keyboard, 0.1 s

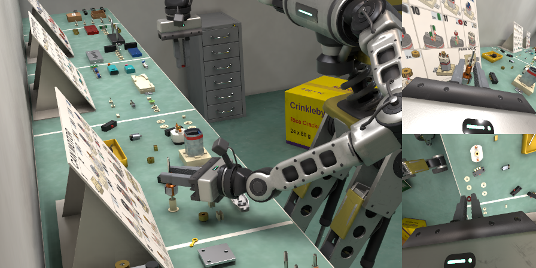R -84 451 1660, 0 100 0, -96 0 -28, 11. L -107 557 1187, -90 4 44, 44 0 90, 23. Base. Camera 642, -3 37 93, 100 8 0

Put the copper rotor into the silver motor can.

R> x11 L> x3
